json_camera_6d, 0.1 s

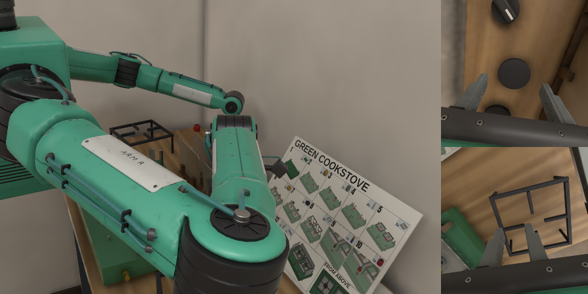R 17 166 837, -3 91 42, 15 42 -90, 30. L 36 46 1455, -3 91 42, -88 18 -44, 76. Base. Camera 717, 3 -91 -42
{"right": {"position": [0.017, 0.166, 0.837], "rotation": [0.988, -0.036, 0.149, 0.151, 0.419, -0.896], "gripper": 0.030}, "left": {"position": [0.036, 0.046, 1.455], "rotation": [0.478, 0.380, -0.792, -0.878, 0.179, -0.444], "gripper": 0.076}, "base": [0.000, 0.000, 0.000]}

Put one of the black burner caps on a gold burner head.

{"right": {"position": [0.017, 0.166, 0.837], "rotation": [0.988, -0.036, 0.149, 0.151, 0.418, -0.896], "gripper": 0.031}, "left": {"position": [0.036, 0.060, 1.462], "rotation": [0.478, 0.381, -0.791, -0.878, 0.179, -0.445], "gripper": 0.076}, "base": [0.000, 0.000, 0.000]}
